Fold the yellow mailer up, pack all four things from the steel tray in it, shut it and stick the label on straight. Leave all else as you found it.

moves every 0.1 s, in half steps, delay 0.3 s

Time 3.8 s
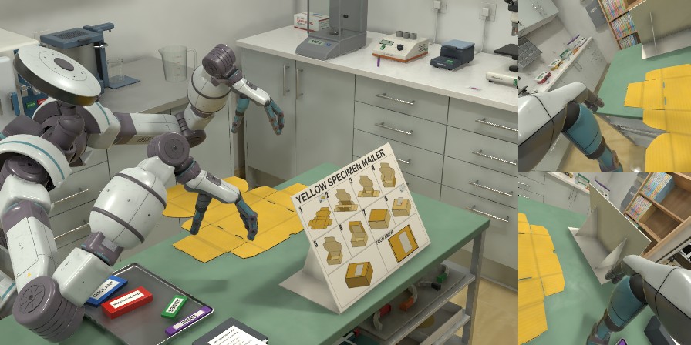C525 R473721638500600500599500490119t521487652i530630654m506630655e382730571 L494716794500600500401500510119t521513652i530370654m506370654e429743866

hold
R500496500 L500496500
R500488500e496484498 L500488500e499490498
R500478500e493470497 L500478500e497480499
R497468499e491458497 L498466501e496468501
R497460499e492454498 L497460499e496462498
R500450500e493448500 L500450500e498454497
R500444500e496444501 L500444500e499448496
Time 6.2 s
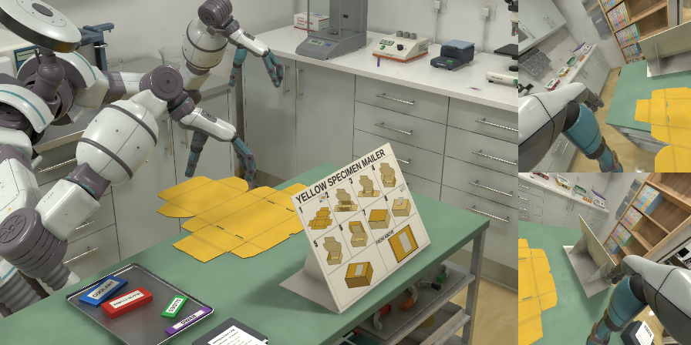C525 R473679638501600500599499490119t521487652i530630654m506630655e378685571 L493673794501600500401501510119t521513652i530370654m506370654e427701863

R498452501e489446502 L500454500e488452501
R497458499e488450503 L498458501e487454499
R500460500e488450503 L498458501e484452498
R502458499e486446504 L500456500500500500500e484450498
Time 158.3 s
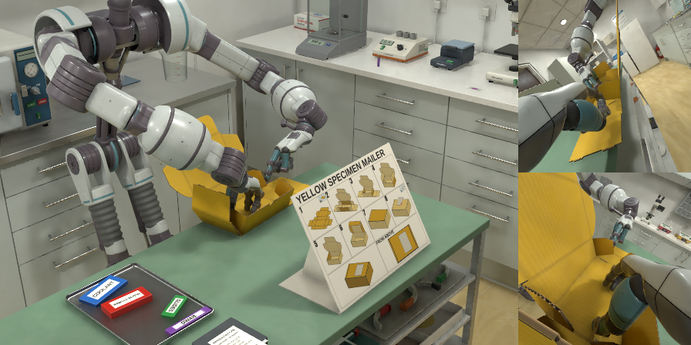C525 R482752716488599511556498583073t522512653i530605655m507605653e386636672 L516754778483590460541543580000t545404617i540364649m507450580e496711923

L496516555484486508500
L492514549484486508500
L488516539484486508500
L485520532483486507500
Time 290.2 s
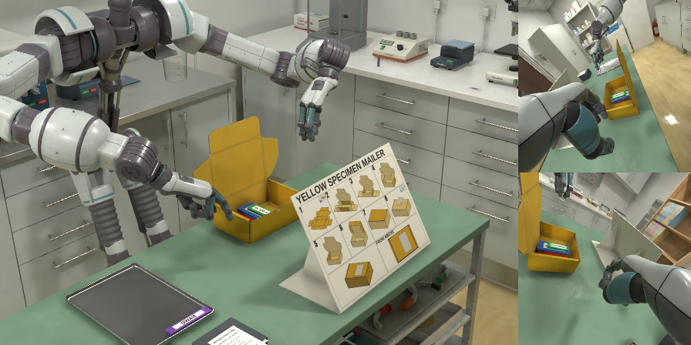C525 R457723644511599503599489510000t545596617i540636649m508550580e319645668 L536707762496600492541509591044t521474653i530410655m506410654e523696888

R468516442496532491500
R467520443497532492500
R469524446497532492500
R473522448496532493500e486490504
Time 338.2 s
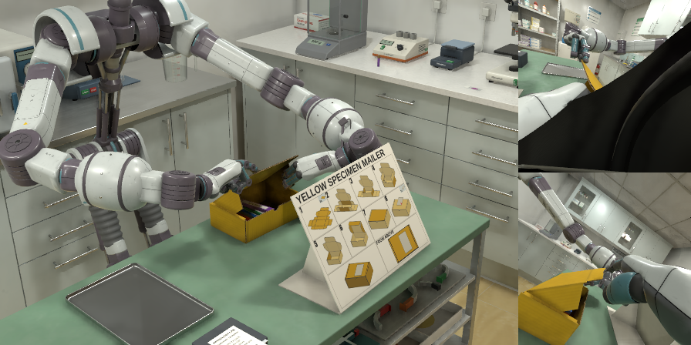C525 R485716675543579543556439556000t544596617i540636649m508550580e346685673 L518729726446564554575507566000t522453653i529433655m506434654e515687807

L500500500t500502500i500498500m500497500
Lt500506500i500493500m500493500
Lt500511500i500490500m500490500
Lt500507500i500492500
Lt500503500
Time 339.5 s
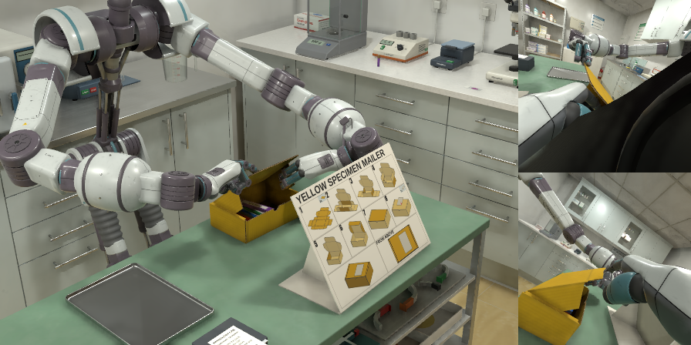C525 R485716675543579543556439556000t544596617i540637649m508550580e346685673 L519728725439563547569513572027t522466653i530418655m506418654e516690811

L511494498488478515500t500501500i500499500m500499500
L513494498488478515500t500504500i500496500m500496500
L514494500488478515500t500502500i500499500m500499500
L514494500490480514500t500505500i500496500m500495500
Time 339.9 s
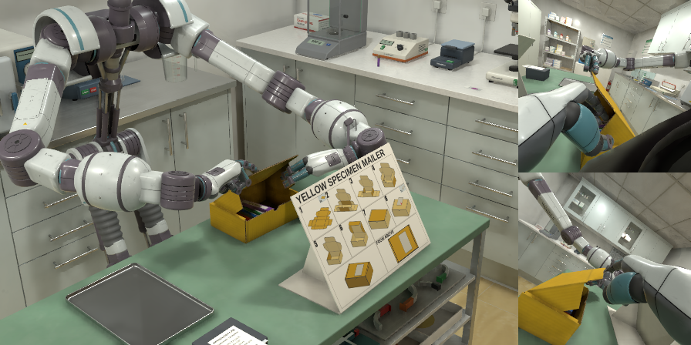C525 R485716675543579543556439556000t544596617i540637649m508550580e346685673 L520727724427560534556524579034t521469653i530415655m506415654e517694817

Ri500499501 L514498503492482513500t500506500i500494500m500494500
L521498510494488509500
Ri499499501 L528500520496492505500
Ri499499500 L538498528
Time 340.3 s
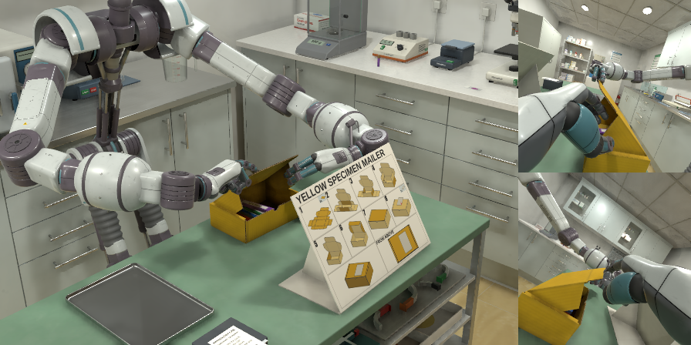C525 R485716675543579543556439556000t544596617i540637649m508550580e346685673 L523725723418554518542535584042t521473653i530411655m506411654e517700824

Ri499500500 L545500535499498503500e513486513
L547500538499498503500e515482512
Ri500499500 L544500538498498501500t500502500i500499500m500499500
Ri500499500 L532496534496502493500
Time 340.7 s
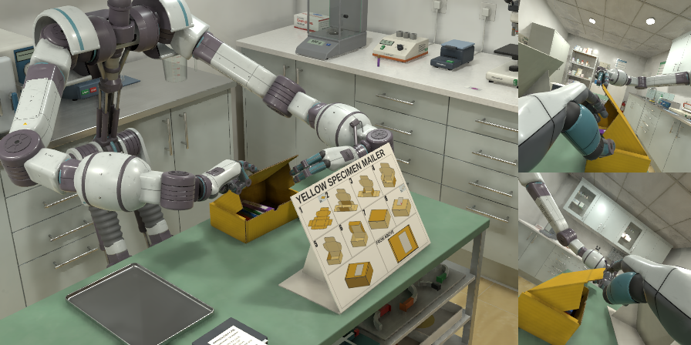C525 R485716675543579543556439556000t544596617i540636650m508550580e346685673 L529725727415552512536539585049t521477653i530407655m506407654e518699827

Ri500499500 L522494529492508484500m500499500
L516490528488510479500i500499500m500499500
L512486528486512476500t500501500i500498500m500498500
L508486531487514473500t500502500
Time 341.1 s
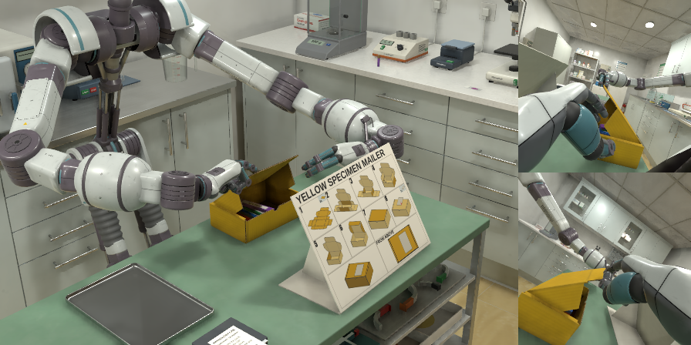C525 R485716675543579543556439556000t544596617i540636650m508550580e346685673 L537724734416554511537540584052t521478653i530406655m506406654e521696830

L506484530486514471500
L502484528486514471500t500502500i500498500m500498500
L497484528486514471500
L491486526484514472500t501502500i500498500m500498500
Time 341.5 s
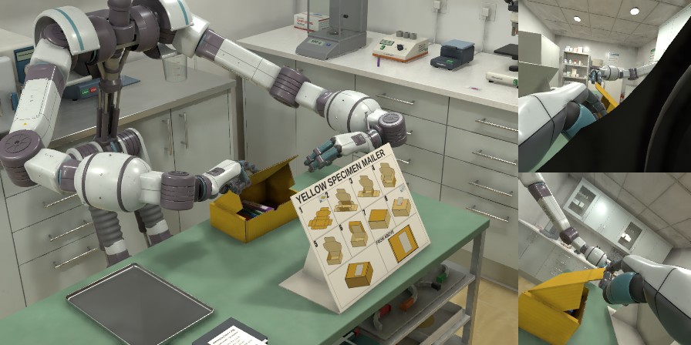C525 R485716675543579543556439556000t544596617i540636650m508550580e346685673 L540723740428569512551540576055t521480653i530404655m506404654e524694837

L485486524484512472500e512492554
L474490522487506470500t500505500i500496500m500496500e513494566
L463488524490502471500t500501500i500499500m500499500
L448490527492498469500t500504500i500496500m500496500
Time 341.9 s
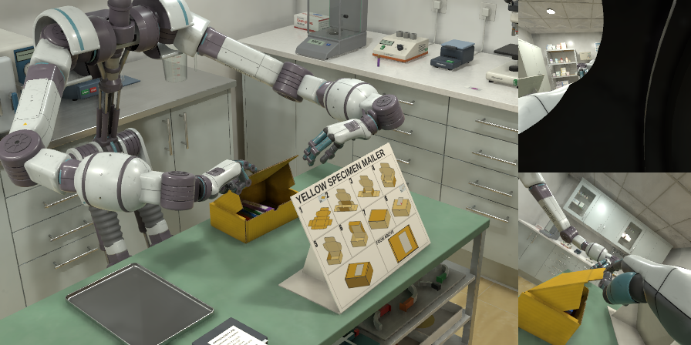C525 R485716675543579543556439556000t544596617i540636650m508550580e346685673 L539720745445583510566536567059t521481653i530402655m506402654e527693846

L438488527491496468500t500501500i500499500m500499500
L430488528489496469500t500504500i500496500m500496500
L424492527490498471500t500501500i500499500m500499500
L424494519492498474500t500504500i500496500m500496500e498494566
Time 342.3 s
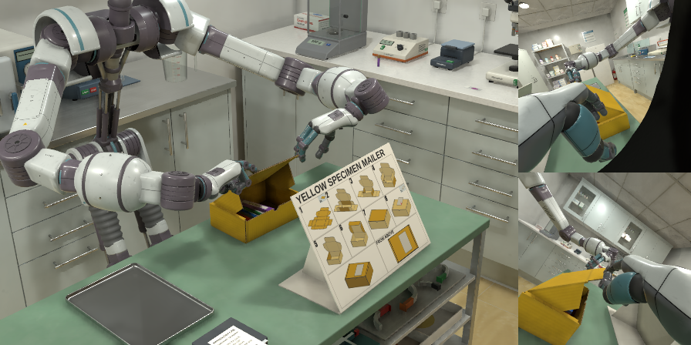C525 R485716675543579543556439556000t544596617i540636650m508550580e346685673 L532719750465594504573524564066t521485653i530399655m506399654e528692863

L427496513492498477500t500501500i500499500m500499500e498492552
L427500503493500483500t500504500i500496500m500496500
L426506494494500487500t500501500i500499500m500499500
L421514483496502491500t500504500i500496500m500496500
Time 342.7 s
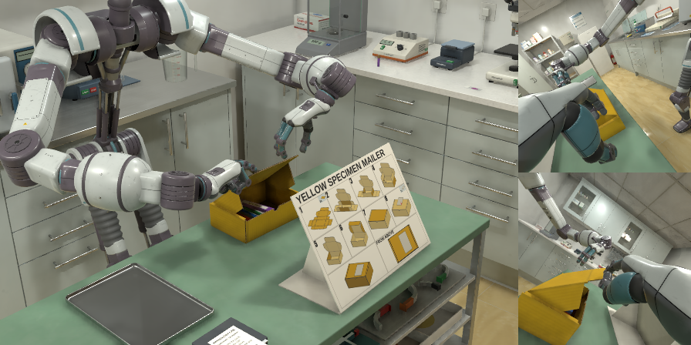C525 R485716675543579543556439556000t544596617i540636650m508550580e346685673 L518717754486599498576512564072t521488653i530396655m506396654e528691876

L417522476496502491500t500502500i500499500m500499500
L410528469498502489500t500505500i500496500m500496500
L409532465496502491500t500501500i500499500m500499500
L414534461497502492500t500504500i500496500m500496500
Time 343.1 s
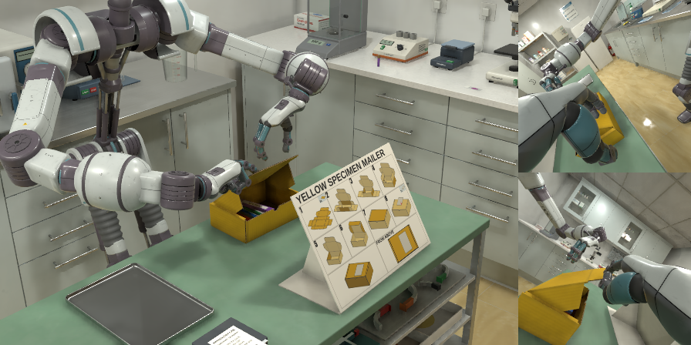C525 R485716675543579543556439556000t544596617i540636650m508550580e346685673 L503719753496600495577506563078t521491653i530393655m506393654e526693876

L422536463497502492500t500501500i500499500m500499500
Ri500501500 L436534466t500505500i500496500m500496500
Ri500501500 L448534469497500495500t500507500i500493500m500493500e491520468
Ri500499500 L464536471498500497500t500510500i500490500m500490500e489516473
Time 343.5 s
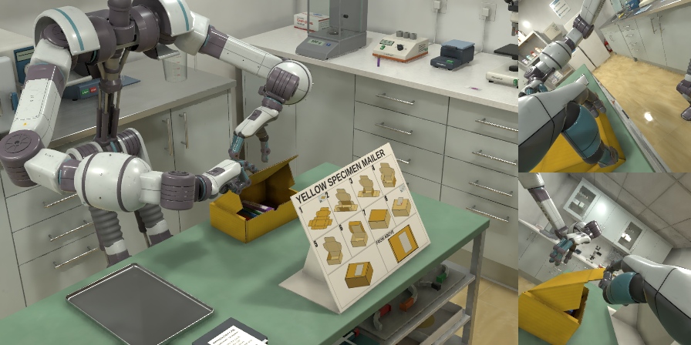C525 R485716675543579543556439556000t544596617i540636650m508550580e346685673 L486726745503600493578502562084t521494653i530390655m506389654e524700868

Ri500499500 L475538473t500511500i499490500m500489500
L483538475t500510499m500490500
L486540476t501507499i500495499m500492500
L490532478i500495499
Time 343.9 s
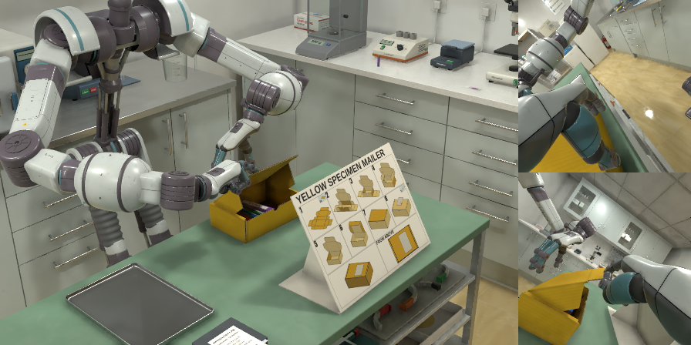C525 R485716675543579543556439556000t544596617i540636649m508550580e346685673 L476733739507599492579500562103t521503653i530380655m506381654e522703862

L498524482
L504514485t500501500
L508506487
Ri499499501 L511502491
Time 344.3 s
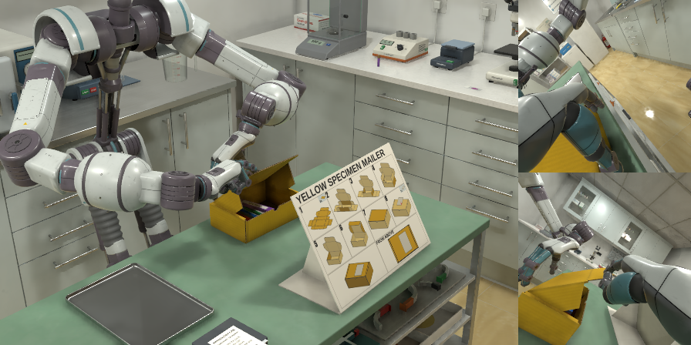C525 R485716675543579543556439556000t544596617i540637649m508550580e346685673 L474740734506600492579500562119t522512652i530372654m505371655e520707858

L509500492
hold
hold
hold
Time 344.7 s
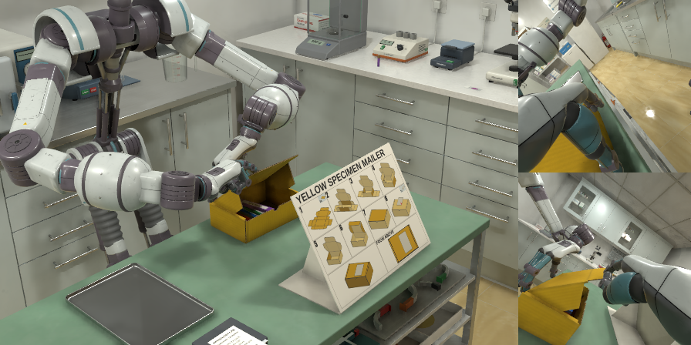C525 R485716675543579543556439556000t544596617i540637650m508550580e346685673 L475741732506599492579500562119t522513652i530371654m505371655e519707857

R504510495 L502502499
R511518491 L503502498
R513526487500500500500
R513526487i500499500 L503500498
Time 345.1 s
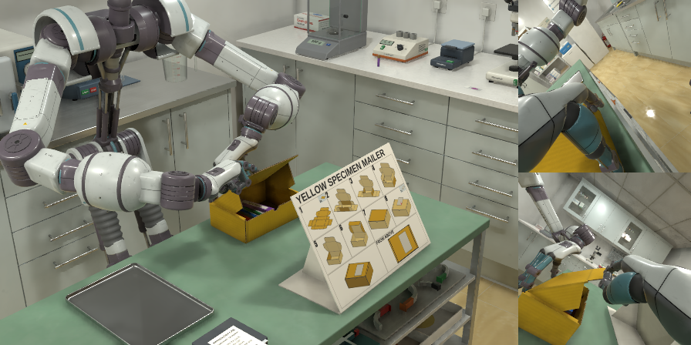C525 R485716675543579543556439556000t544596617i540637650m508550580e346685673 L476741731506599492579500562119t522513652i530371654m505371655e519707856

R513528487
R511530488i500498500e518506502
R509532492e514506503
R507532493i499497501e512508504 L501500497
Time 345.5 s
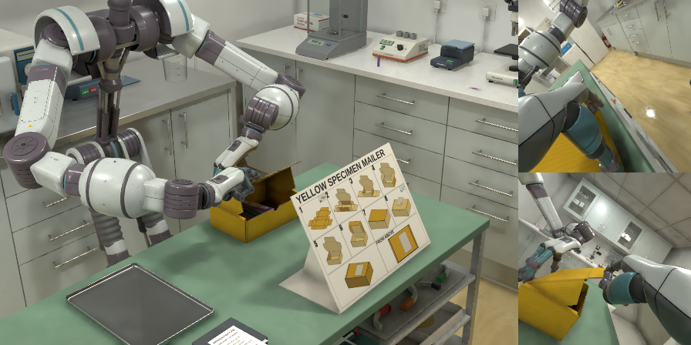C525 R488721672544579544556438556000t544596617i540637649m508550580e351688674 L476741731506599492579500562119t522513652i530371654m506371655e519707856

R505532497e509512506
R502532499e506512506
R498532504i500497501e502512506
R496528505e498510504
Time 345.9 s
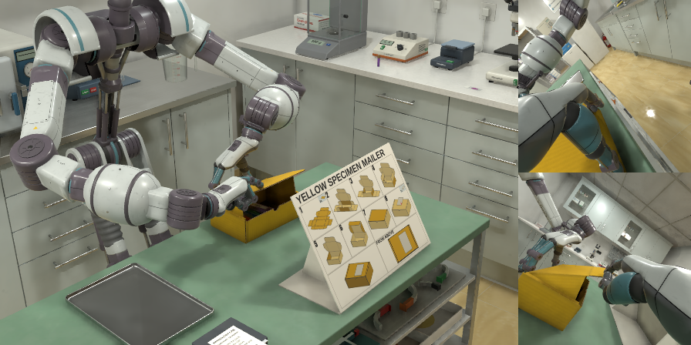C525 R489727671544579544556438556000t544596617i540637649m508550580e354690675 L476741731506599492579500562119t522513652i530371654m506371655e519707856

R498520504i500497501
hold
hold
Ri500498501
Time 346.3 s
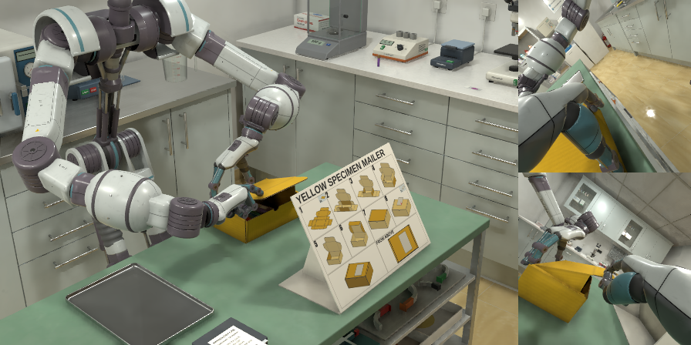C525 R488733672543579544556438556000t544596617i540636649m508550580e354692676 L476742731506599492579500562119t522513652i530371654m506371655e519708856

hold
R501498497
R502490496
R509486489i500499501
R518484481
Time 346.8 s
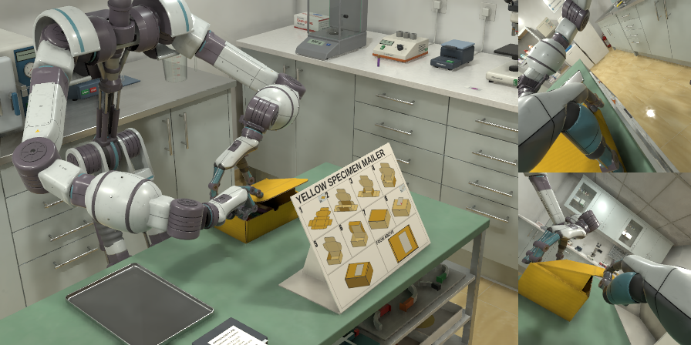C525 R488733671543579543556439556000t544596617i540635650m508550580e354692676 L476741731506599492579500562119t522513652i530371654m506371655e519707856

R522494478i500501500
R516506484
R511524491i500501499
R509538492
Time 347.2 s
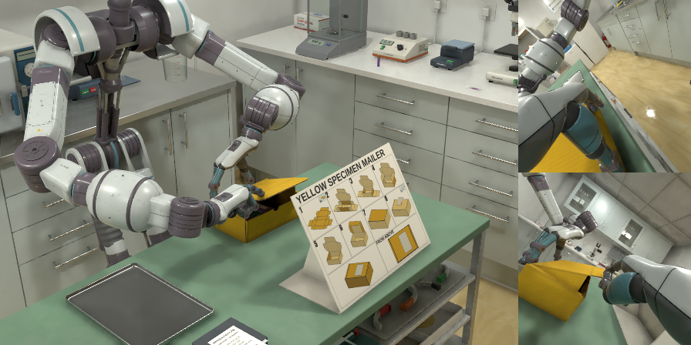C525 R491730669543579544556439556000t544596617i540635651m508550580e358691676 L476741731506599492579500562119t522513652i530371654m506371655e519707856

R509550492e524512511
R509556492e525514512
R506556494e523516513
R503554498i500498501e518518512
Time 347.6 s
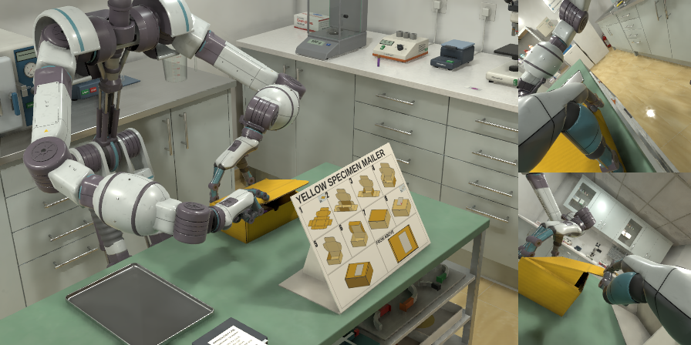C525 R493736667544579544556438556000t544596617i541637649m508550580e363693678 L476741731506599492579500562119t522513652i530371654m506371655e519707856

R502542499
R500534500i500497501
R498526501
R496524505
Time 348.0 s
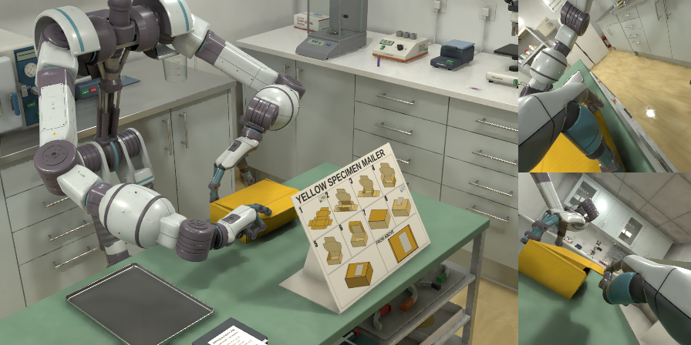C525 R494746666544579544556438555000t544596617i540637649m508550580e367696680 L476741731506599492579500562119t522513652i530371654m506371655e519707856

R494524506e497518509
R494526509i500495502e495524511
R493526512i501494503e492522510
R492524513
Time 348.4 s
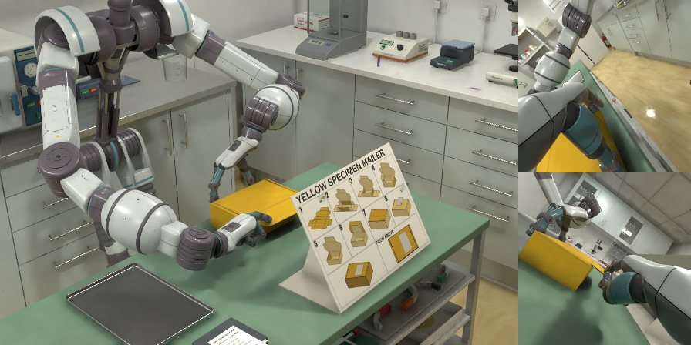C525 R493751666544578544556438555000t544596617i539639648m508550580e368699682 L476741731506599492579500562119t522513652i530371654m506371655e519707856

R492518510i502491504
hold
Ri503491503
hold
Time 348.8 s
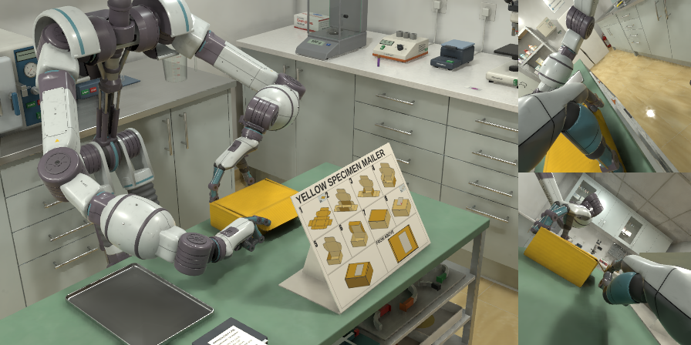C525 R492755667544578544556437554000t544596617i539641648m508550580e366703683 L476741731506599492579500562119t522513652i530371654m506371655e519707856

Ri502491503
Ri502489504
hold
R497506502i502489504
